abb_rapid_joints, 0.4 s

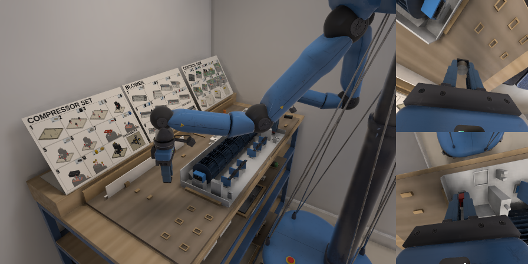R joints -20 -13 116 0 -103 20, 337 -124 54, 0 0 -100, 0 100 0, 13. L joints 42 34 68 0 -102 -13, 489 589 130, 0 0 -100, -49 87 0, 25. Torso joints 760. Base. Camera -3 1102 666, 51 -73 -46, -83 -56 -2
T_ROB_R: MoveAbsJ [-19.6,-12.9,115.8,0.0,-102.9,19.8], vmax, fine, tool0;
T_ROB_R: g_MoveTo 12.9;
T_ROB_L: MoveAbsJ [42.4,34.3,67.5,0.1,-101.7,-12.8], vmax, fine, tool0;
T_ROB_L: g_MoveTo 24.6;
Set_torso [760.1];
Set_base [0.0,0.0,0.0];

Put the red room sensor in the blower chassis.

T_ROB_R: MoveAbsJ [-19.6,-13.0,115.2,0.0,-102.2,19.9], vmax, fine, tool0;
T_ROB_R: g_MoveTo 0.0;
T_ROB_L: MoveAbsJ [42.4,34.3,67.6,0.1,-101.8,-12.8], vmax, fine, tool0;
T_ROB_L: g_MoveTo 0.0;
